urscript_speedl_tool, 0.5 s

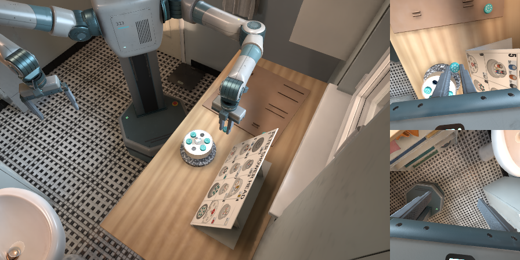R -566 837 642, 0 100 0, -94 0 -35, 128. L 122 948 623, 0 100 1, 80 0 -60, 24. Base. Camera 1088, -1 84 55, 100 1 0

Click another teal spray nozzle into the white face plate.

speedl(in_tool([0.000, 0.001, 0.000, 0.00, 0.00, 0.00]), a=5) # right
rq_move(0) # right
speedl(in_tool([-0.204, -0.101, -0.018, -0.01, 0.00, -0.21]), a=5) # left
rq_move(227) # left
set_base([0.000, 0.000, 0.000])
